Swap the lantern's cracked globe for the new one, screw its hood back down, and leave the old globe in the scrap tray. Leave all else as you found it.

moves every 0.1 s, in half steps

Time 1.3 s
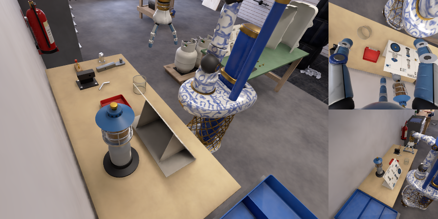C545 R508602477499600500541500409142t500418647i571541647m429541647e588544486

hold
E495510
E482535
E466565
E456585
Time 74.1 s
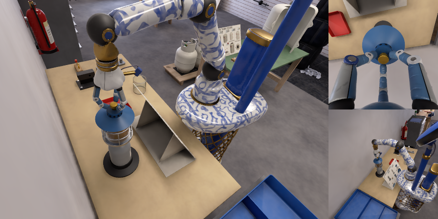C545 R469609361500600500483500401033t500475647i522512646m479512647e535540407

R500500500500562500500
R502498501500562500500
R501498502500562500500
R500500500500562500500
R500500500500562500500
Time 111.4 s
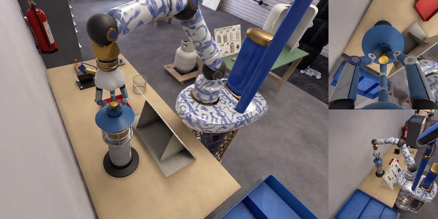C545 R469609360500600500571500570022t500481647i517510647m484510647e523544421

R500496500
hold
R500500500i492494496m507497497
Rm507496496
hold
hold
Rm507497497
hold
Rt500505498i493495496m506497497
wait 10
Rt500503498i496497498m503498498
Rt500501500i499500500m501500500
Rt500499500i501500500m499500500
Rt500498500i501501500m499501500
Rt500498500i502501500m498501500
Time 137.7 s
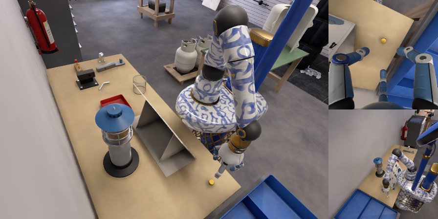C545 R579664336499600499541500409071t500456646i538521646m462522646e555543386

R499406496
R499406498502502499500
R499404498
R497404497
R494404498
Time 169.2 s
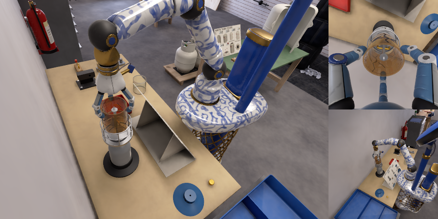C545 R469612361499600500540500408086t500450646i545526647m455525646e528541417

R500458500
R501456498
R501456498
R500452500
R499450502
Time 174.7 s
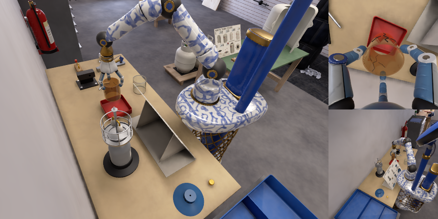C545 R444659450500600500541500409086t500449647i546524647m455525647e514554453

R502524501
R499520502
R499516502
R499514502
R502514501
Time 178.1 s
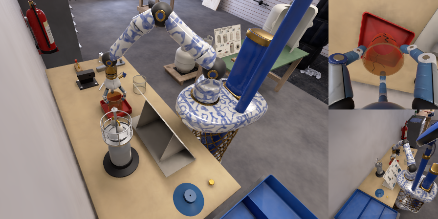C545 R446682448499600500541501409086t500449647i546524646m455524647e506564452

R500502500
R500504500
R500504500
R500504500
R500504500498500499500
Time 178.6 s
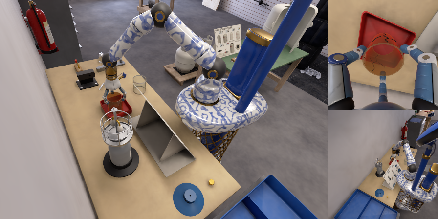C545 R446683448499600500541501409086t500449647i546524646m455524647e505564452

R500504500
R500504500
R500506500
R500498500
hold
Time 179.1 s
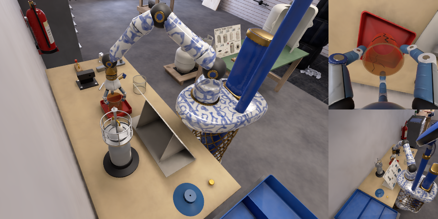C545 R446684448499600500541500409086t500449647i545524646m455524647e505565453

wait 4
R500500500t500508499i490494499m508494499
Rt500502500i498498500m502499500
Rt500499500i501500500m499500500
Rt500499500i502500500m499501500
Rt500498500i502501500m499501500
Rt500498500i502501500m498501500
Rt500493500i505504500m494504500
Rt500492500i506505500m493505500
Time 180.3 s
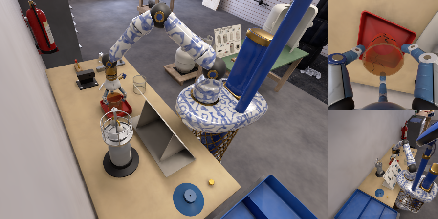C545 R446684448499600500541500409095t500445647i549526646m451526647e505565453

hold
hold
Rm499501500
hold
Ri500501500
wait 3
R500492500t500496500i504502500m497502500
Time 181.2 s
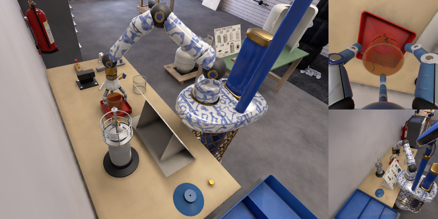C545 R446684448499600500541500409108t500438647i553531647m446531647e505565453

R499484502
R500476500m497502500
R500470500
R500464500501500498500t500499500
R501458502
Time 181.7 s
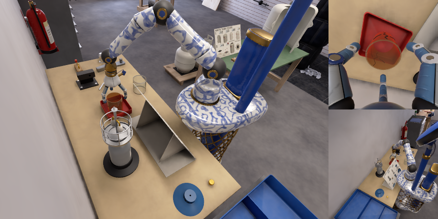C545 R446677448499600500541500409115t500435647i557533647m443532647e508561453

R504450507
R508448515
R519456530
R528470547
R534486557
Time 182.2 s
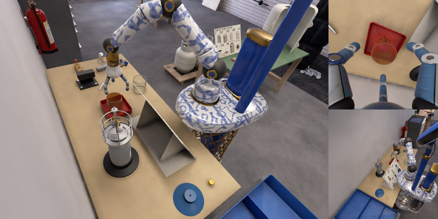C545 R449666453499600500541500409116t500434647i557533647m443533647e515554455

R535498560
R533500559
R533500559
R533500559
R533498559
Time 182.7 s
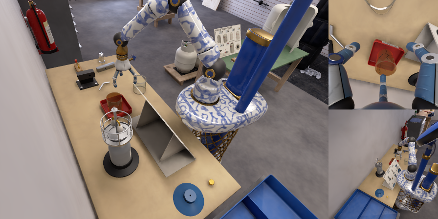C545 R458665469499600500541500409116t500434647i557533647m443533647e522551463

R535498560
R536500558
R536500558
R533498559
R535498562
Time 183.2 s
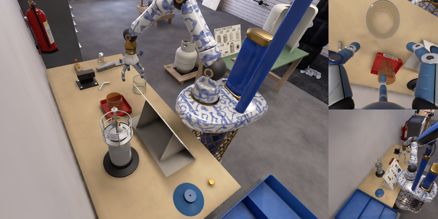C545 R468665486499600500541500409116t500434647i557533647m443533647e528549469

R535500562
R532504557
R528510547
R520516533
R515520521
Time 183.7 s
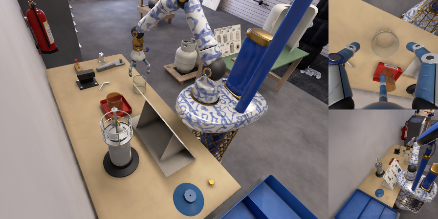C545 R476667500500600500541500409116t500434647i557533647m443533647e532550476

R508518510
R503514505
R501512502
R500510500
R500510500
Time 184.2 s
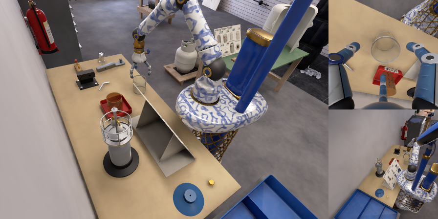C545 R477671501500600500541500409116t500434647i557533647m443533647e531552477

R500512500
R500512500
R498512501
hold
R500502500
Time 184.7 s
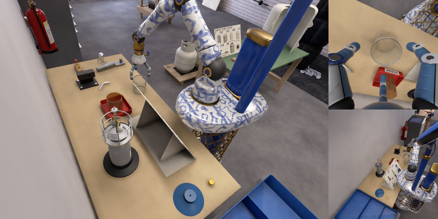C545 R477674502500600500541500409116t500434647i557533647m443533647e530554478

hold
hold
R502506499t500503500i497499500m502499500
R507514496t500506500i496498500m504498500
R507520496502500501500t500505500i496497500
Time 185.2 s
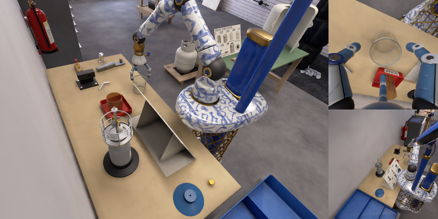C545 R478675501500600500541500409112t500437647i555532647m444532647e530554479

R507522496i497498500m504498500
R507522496t500499500i497498500
R505522497t500504500i491495500m508495500
R502522499t500501500i499500500m501500500
R501522498t500504500i495497500m506497500
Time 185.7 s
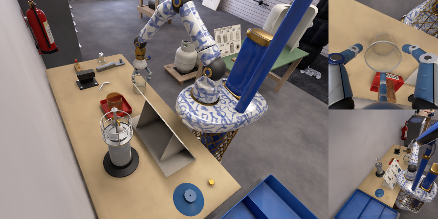C545 R479682500499600501541501409098t500441647i548528647m451528647e528557479

R500518500t500499500i504502500m497502500
R500512500i503502500
R500508500
R500506500
R500504500
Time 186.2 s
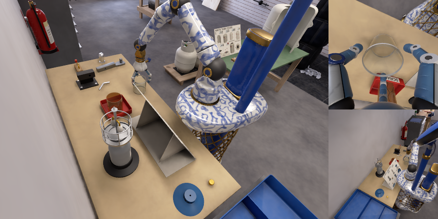C545 R479685500499600501541501409103t500440647i551530647m448530647e526559480

hold
hold
hold
R498498499t500506500i496497500m504498500
R498498501
R498500501i496497500m504498500
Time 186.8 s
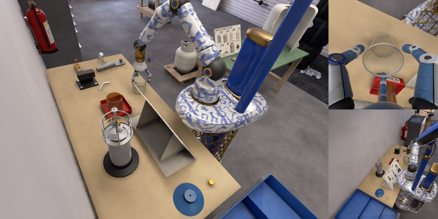C545 R479685500499600501541501409095t500445647i548528647m451528647e526559480

Ri496498500m504498500
Ri495498500m504497500
Rt500501500i495498500m500499500
Rt500502500i496498500m499500500
Rt500503500i501500500
Rt500504500i501500500
Rt500504500
Rt500502500i496498500m503498500
Rt500507499i489494499m511494499
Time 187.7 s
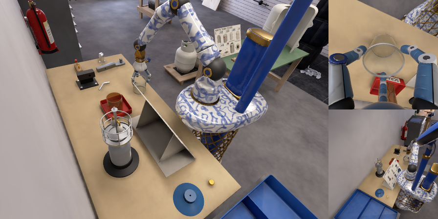C545 R479685500499600501541501409088t500449647i544525647m452527647e526559480

Rt500512498i482490497m518490498
Rt500514498i482490497m519489498
Rm518490498
hold
R500498500
R500494500
R500488500
R500484500
R498482499
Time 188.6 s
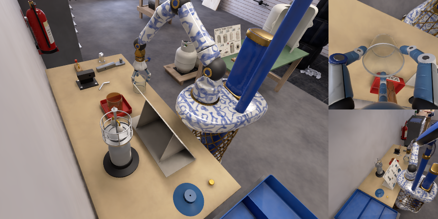C545 R479684500499600501541501409086t500450646i544525646m453527646e527558480

R498478499
R500474500
R502472501
R502470501
R500468500
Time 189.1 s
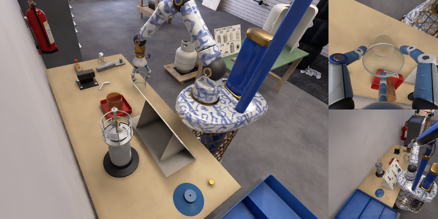C545 R479677501499600501541501409086t500450646i544525646m453527646e530554478

R500466500
R500460500i483490497m517489498
R502458501
R502454501
R501452498
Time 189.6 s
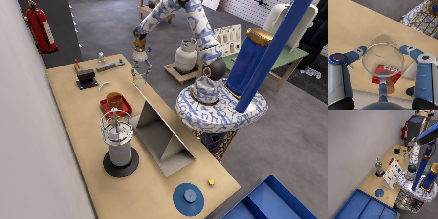C545 R479666501499600501541501409086t500450646i543525646m453526646e534549475

R501448498
R500446500
R499442502
R498440501
R500436500
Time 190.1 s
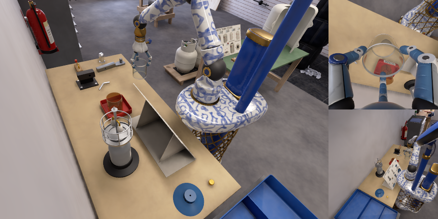C545 R479651501499600501541501409086t500450646i543525646m453526646e540543471

R501432498
R499430498
R498428499
R499426502
R501426502
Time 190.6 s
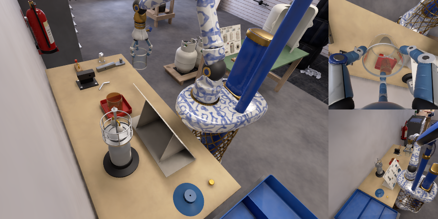C545 R479632500499600501541501409086t500450646i543525646m453526646e545538465

R500426500
R501426496
R500428492
R499428489
R497430482
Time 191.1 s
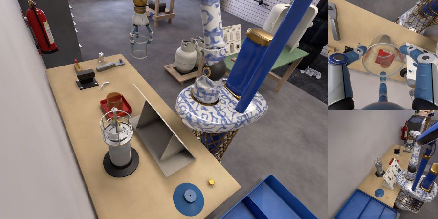C545 R479612499499600501541501409086t500450646i543525646m453526646e549534460

R496430476
R496434468
R496440462
R497448451i484489497m517489498
R497456443
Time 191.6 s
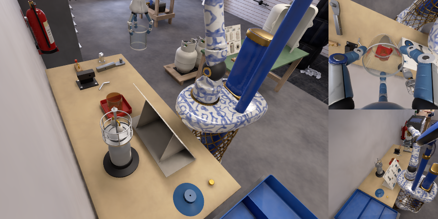C545 R478597491499600501541501409086t500450646i543525646m453526646e551532453

R497464437
R495470434
R494478430
R491486429
R491490427
